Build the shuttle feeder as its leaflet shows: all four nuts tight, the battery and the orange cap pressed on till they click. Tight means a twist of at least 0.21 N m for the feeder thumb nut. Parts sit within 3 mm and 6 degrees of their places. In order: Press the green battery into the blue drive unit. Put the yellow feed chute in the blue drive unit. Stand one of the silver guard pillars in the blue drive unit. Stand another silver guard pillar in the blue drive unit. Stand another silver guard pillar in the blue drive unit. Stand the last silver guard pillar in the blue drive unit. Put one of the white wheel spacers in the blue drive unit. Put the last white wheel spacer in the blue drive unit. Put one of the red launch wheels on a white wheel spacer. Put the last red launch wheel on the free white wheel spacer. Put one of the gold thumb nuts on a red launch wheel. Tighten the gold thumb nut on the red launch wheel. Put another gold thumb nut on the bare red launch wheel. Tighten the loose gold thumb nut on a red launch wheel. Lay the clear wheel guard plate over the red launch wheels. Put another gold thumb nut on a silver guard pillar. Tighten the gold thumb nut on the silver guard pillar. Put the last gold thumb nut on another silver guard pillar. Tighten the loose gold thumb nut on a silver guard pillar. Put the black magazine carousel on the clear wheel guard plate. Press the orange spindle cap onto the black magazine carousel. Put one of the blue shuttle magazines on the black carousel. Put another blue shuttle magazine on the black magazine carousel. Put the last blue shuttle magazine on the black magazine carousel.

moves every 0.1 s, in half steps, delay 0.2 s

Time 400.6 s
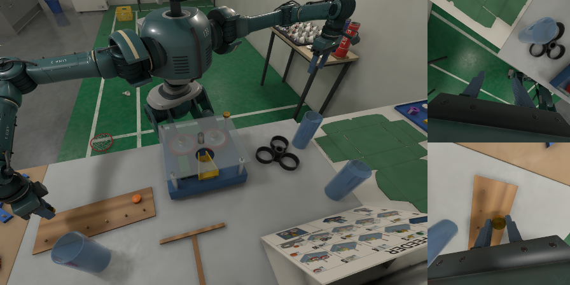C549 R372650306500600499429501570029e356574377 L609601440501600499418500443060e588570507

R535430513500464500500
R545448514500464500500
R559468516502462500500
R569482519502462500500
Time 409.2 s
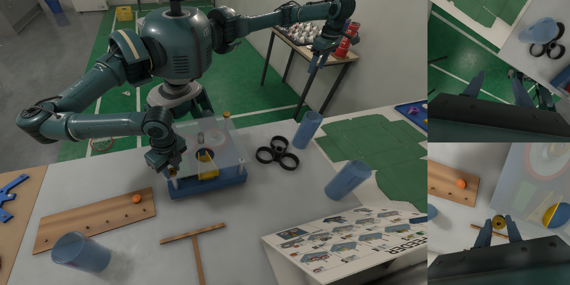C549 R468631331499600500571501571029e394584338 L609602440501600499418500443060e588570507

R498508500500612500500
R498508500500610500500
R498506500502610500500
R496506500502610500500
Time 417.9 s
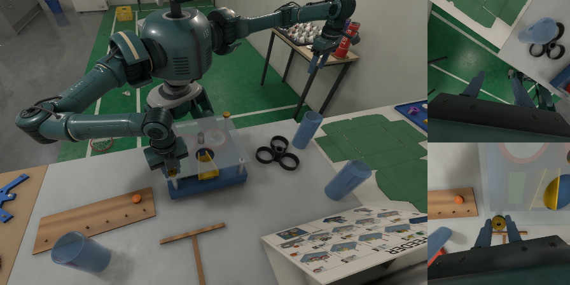C549 R468631331500600500588500547028e394584338 L609601440501600499418500443060e588571507

R500500502500610500500
R500500502500610500500e500496500
R500500502502610500500e500494500
R498500502502608500500
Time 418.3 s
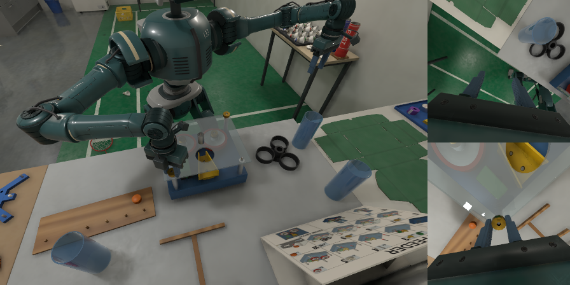C549 R468631332500600500592500460028e394585338 L609602440501600499418500443060e588571507

R498500502500592500500
R498500502500572500500
R498500502502550500500
R498500502502530500500
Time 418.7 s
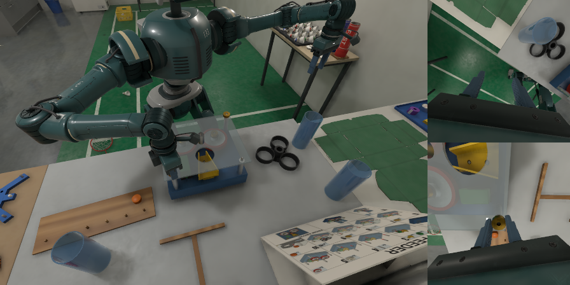C549 R469631332501600500544500410028e394584339 L609602440501600499418500443060e588571507

R498500502500514502500
hold
hold
R500500502502500500514
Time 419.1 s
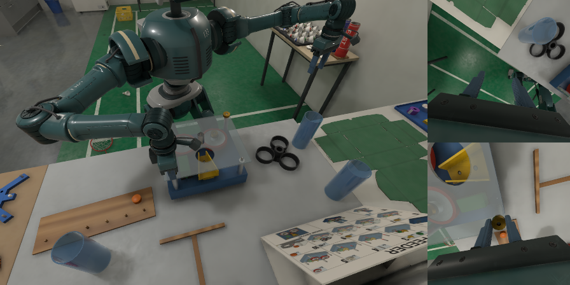C549 R469631332501600500525500403028e394584339 L609602440501600499418500443060e588571507

hold
hold
hold
hold
hold
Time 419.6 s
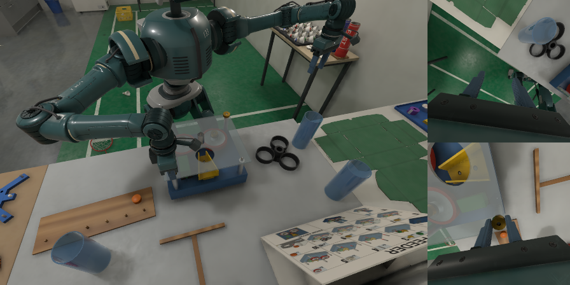C549 R469631332501600501524500403032e394584338 L609602440501600499418500443060e588571507

R498500500500492500500
R500500500500456500500
R500502500500418500500
R500502500500396500500
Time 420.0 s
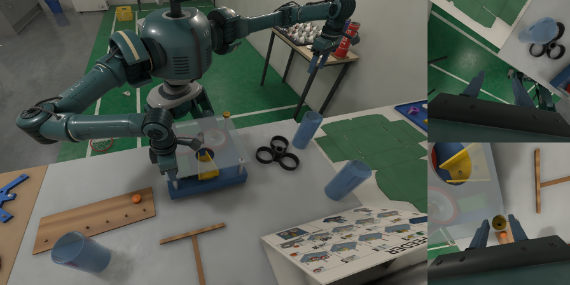C549 R469631332501600501525501403042e394584338 L609602440501600499418500443060e588571507

R500500500500392500500
R500498500500392500500e498492500
R500498500500392500500
R500498500500392498500
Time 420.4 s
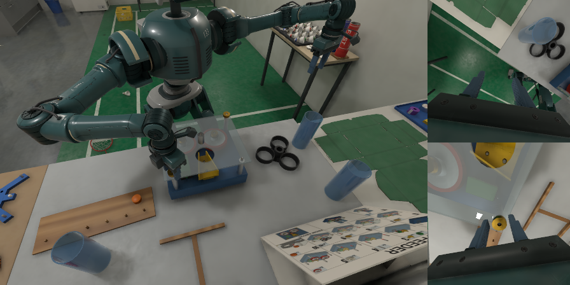C549 R468632332500600501581501441042e394585338 L609602440501600499418500443060e588571507

R500500500500392500500
R500500498500392500500
R500502500500392500500
R500502500500392498500
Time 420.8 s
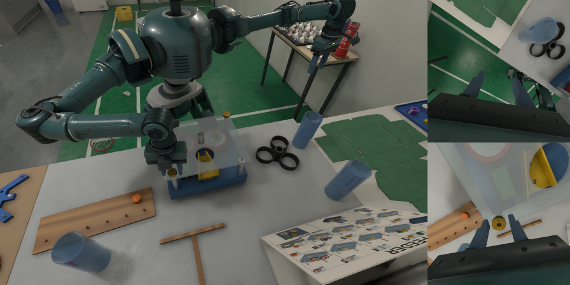C549 R468631332499600501599500515042e394584338 L609602440501600499418500443060e588570507

R500500500500394498500
R498500500500394500500
R500500500500392500500e498492500
R500500500500392500500
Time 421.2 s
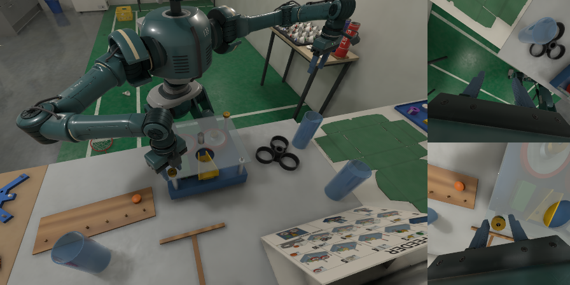C549 R468632332500600500560500580042e394584339 L609602440501600499418500443060e588570507

R500500498500392500500
R498500500500392500500
R500498500500392500500
R500500500500394500500
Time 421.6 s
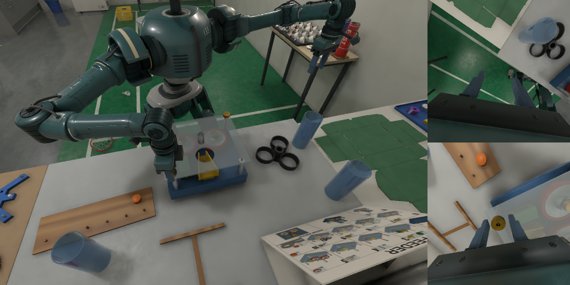C549 R468632332499600500496500600042e394583339 L609602440501600499418500443060e588570507

R500500500500394500500
R500500500500392500500
R500500502500392500500
R500500502500392500500
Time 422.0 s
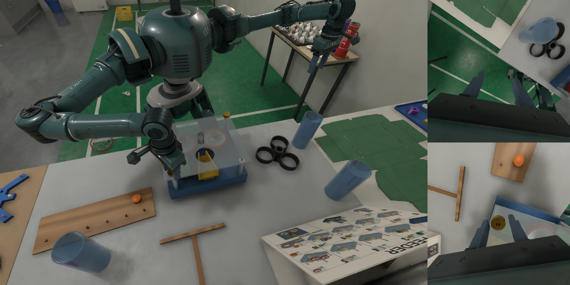C549 R468632331500600499427500568042e394584339 L609602440501600499418500443060e588570507

R500500500500392500500e496492500
R500500498500392500500
R500498498500392500500
R502500500500394500500
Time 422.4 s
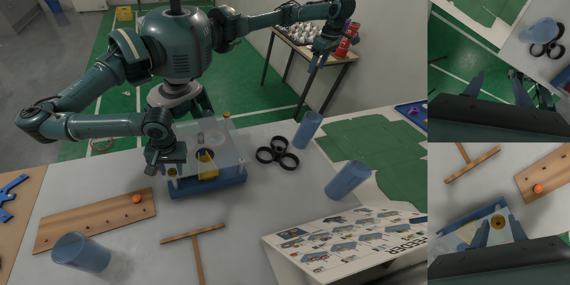C549 R468632332500600499401500487042e393583339 L609602440501600499418500443060e588570507

R502502500500396500500
R500500500500414500500
R500500500500436500500
R500500500500460500500
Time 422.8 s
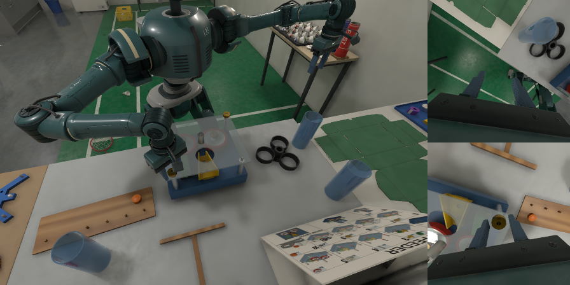C549 R469631332501600500431500428042e394583339 L609602440501600499418500443060e588570507

R500500500500478500500
hold
hold
hold
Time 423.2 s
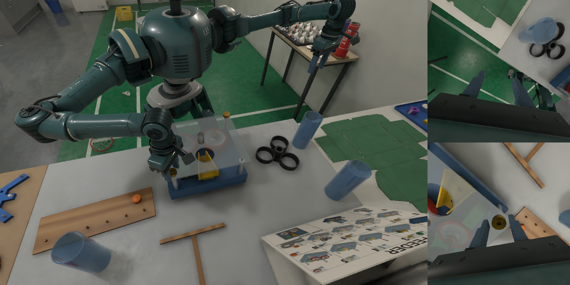C549 R469632332501600500466500406042e394583339 L609602440501600499418500443060e588570507

R500500500500500500493
hold
hold
R500500500500500500493
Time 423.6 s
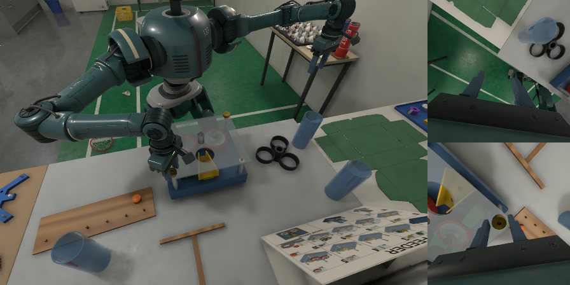C549 R468632332501600500468501405035e393583339 L609602440501600499418500443060e588570507

hold
R500500502500500500493
hold
hold
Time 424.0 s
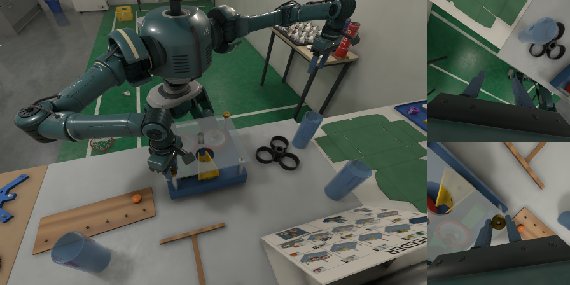C549 R468632332501600500468500405028e393583339 L609602440501600499418500443060e588570507

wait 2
R500500502500526500500
R500500502500556500500
R500502502500582500500
R500502502500598500500e502496498
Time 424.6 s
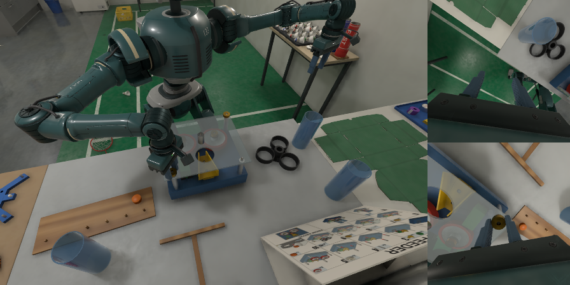C549 R468632332501600500456500410027e393583339 L609602440501600499418500443060e588570507

R500502502500608500500e500492498
R500502502500610500500e500498500
R500502502500608500500
R500500502502608500500
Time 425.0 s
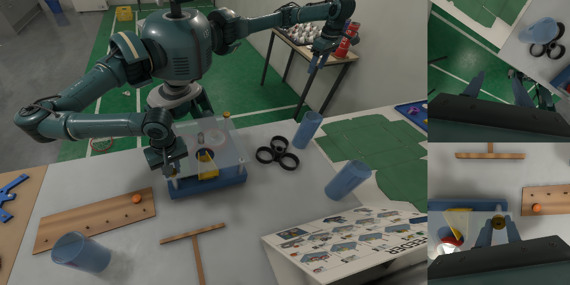C549 R469632332501600499412500452027e394583338 L609602440501600499418500443060e588572507

R500500500502610500500
R500500500500610500500
R500500500500610500500
R500500500500610500500
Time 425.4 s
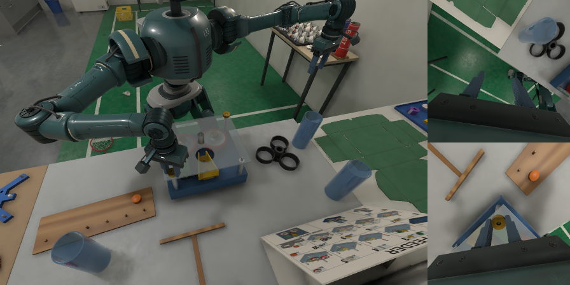C549 R469632332500600499407500538027e394583338 L609602440501600499418500443060e588571507

R498500500500610500500
R498500502500610500500e498496500
R496500502500610500500e496494502
R496500502500610500500e494496502
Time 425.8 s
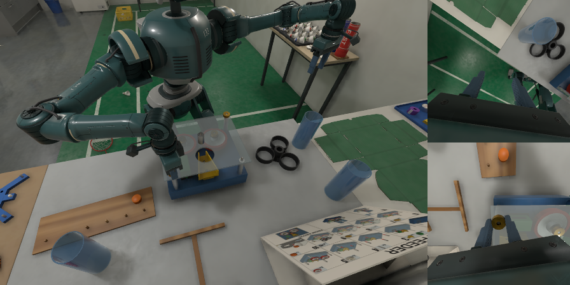C549 R469632331500600500462500592027e394584338 L609602440501600499418500443060e588571507

R496500502500608500500
R498500502500610500500
R498500502500610500500
R498500502500610500500
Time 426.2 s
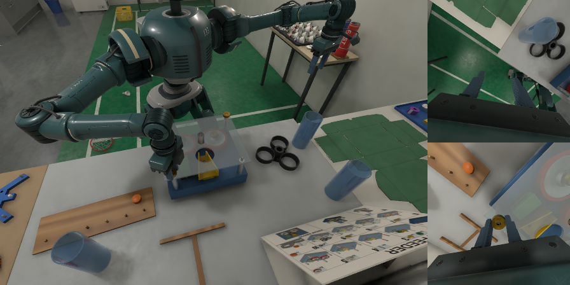C549 R468632331500600500539500592027e394583338 L609602440501600499418500443060e588570507

R498500502500608500500
R500500504502608500500
R500500504502610500500e504496498
R500500504502610500500
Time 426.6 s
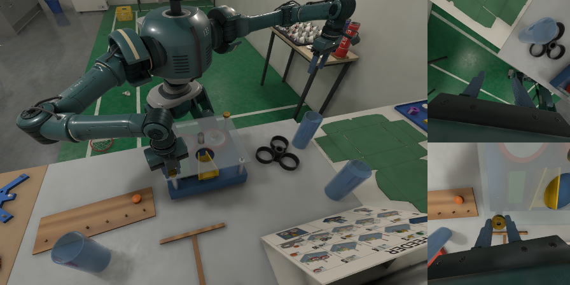C549 R468632331500600500593500537027e394584339 L609602440501600499418500443060e588570507

R500500504502608500500
R500500504502610500500
R500500504500610500500
R500500504500606500500
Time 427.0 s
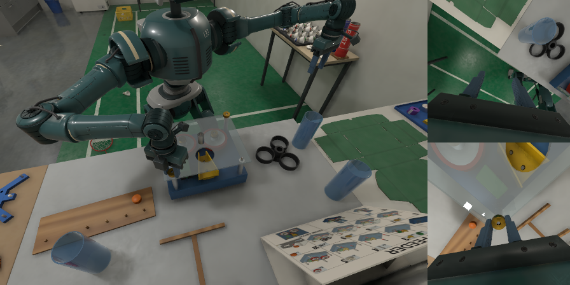C549 R468632331500600500592500460027e394584338 L609601440501600499418500443060e588571507

R500500504502592500500
R500500504502572500500
R500500504500550500500
R500500504500530500500
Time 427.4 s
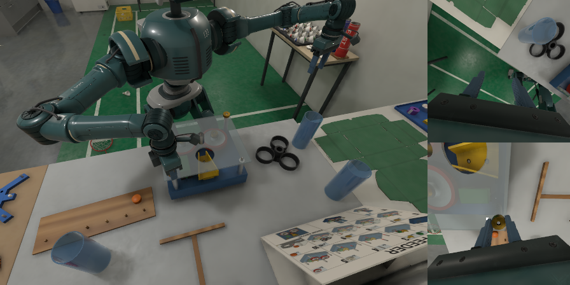C549 R468632332500600500543500410027e394585338 L609602440501600499418500443060e588571507

R500500504500514500500
hold
hold
R500500504500498498515
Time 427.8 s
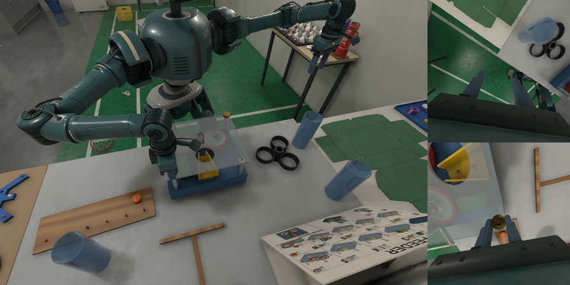C549 R468632332500600500525500403027e394585338 L609602440501600499418500443060e588571507

hold
R500500502500500500500
R502500498
R502500498500492500500
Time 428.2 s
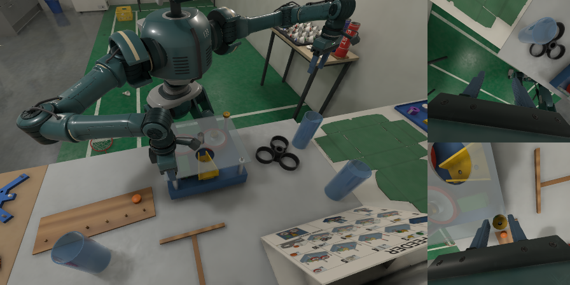C549 R468632332501600500525500403039e393585339 L609602440501600499418500443060e588571507

R500500500500456500500e500492500
R500500500500416500500
R500500500500396500500
R500500500500392500500
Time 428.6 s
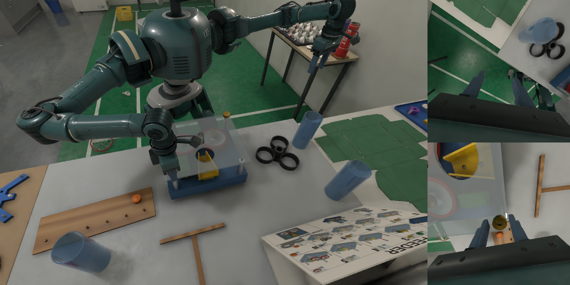C549 R468632332500600501544500410042e394585339 L609601440501600499418500443060e588571507

R500500500500394500500
R500500500500392500500
R500500500500392500500
R500500500500392500500
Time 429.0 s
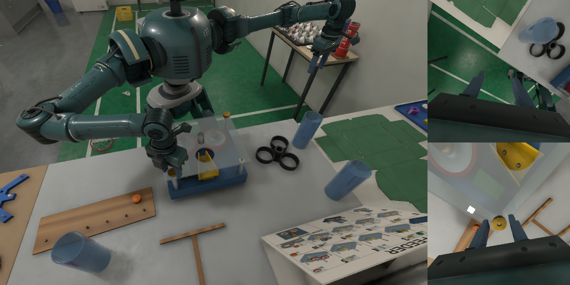C549 R468632332500600501594500467042e394584339 L609602440501600499418500443060e588570507

R500500500500394500500e498492500
R500500500500392500500
R500500500500392500500
R500500500500392500500
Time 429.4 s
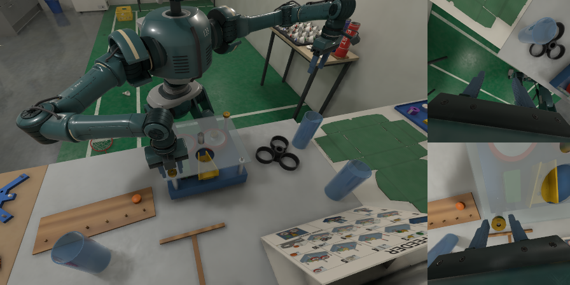C549 R468632332499600501594500534042e394584338 L609601440501600499418500443060e588570507

R500498500500394500500
R500498500500394500500
R500500500500392500500
R500500500500392500500
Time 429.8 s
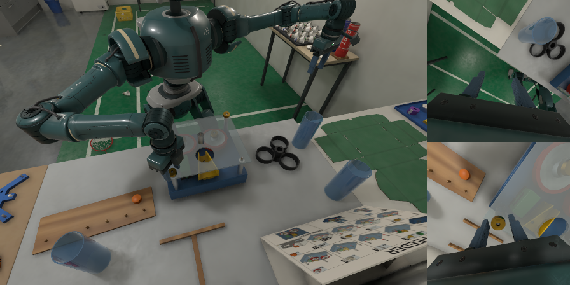C549 R468632332499600500543501590042e394584338 L609602440501600499418500443060e588570507

R500500500500392500500
R500500500500392500500e498494500
R500500500500392500500e498492500
R500500500500394500500
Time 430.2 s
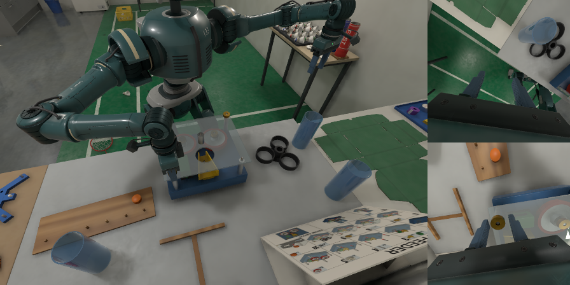C549 R468632332500600499458501591042e394584338 L609602440501600499418500443060e588570507

R500500500500394500500
R498500500500392500500
R500500500500392500500
R500500500500392500500
